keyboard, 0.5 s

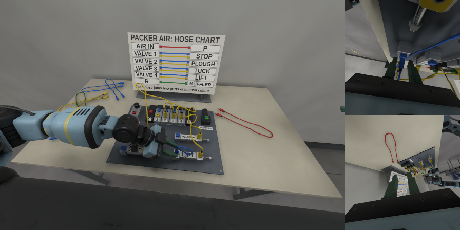R 551 270 238, -67 67 32, -43 0 -90, 25. L 8 451 193, 75 65 -8, 10 0 99, 28. Base. Head 5 50. Camera 521, 0 76 64, 100 0 0

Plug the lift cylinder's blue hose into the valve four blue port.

L> a36 r33 w3
